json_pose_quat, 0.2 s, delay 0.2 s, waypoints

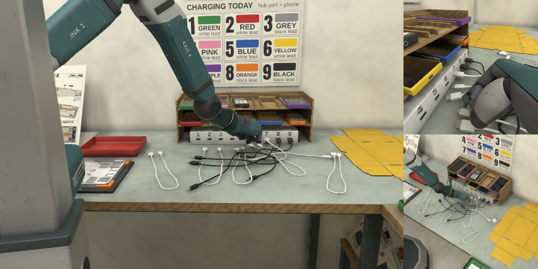R 385 -548 850, 63 -15 -76, -23 -97 0, 0, tips 23 45 82, 17 49 125, 6 44 76. Base. Camera -589 -264 1178, 95 -14 -29, -15 -99 -3
{"arm": {"position": [0.385, -0.548, 0.850], "rotation": [0.040, 0.932, -0.108, 0.343], "gripper": 0.000, "thumb": [0.023, 0.045, 0.082], "index": [0.017, 0.049, 0.125], "middle": [0.006, 0.044, 0.076]}, "base": [0.000, 0.000, 0.000]}

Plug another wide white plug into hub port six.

{"arm": {"position": [0.387, -0.557, 0.851], "rotation": [0.031, 0.943, -0.098, 0.317], "thumb": [0.022, 0.045, 0.081], "index": [0.018, 0.048, 0.124], "middle": [0.006, 0.044, 0.074]}}
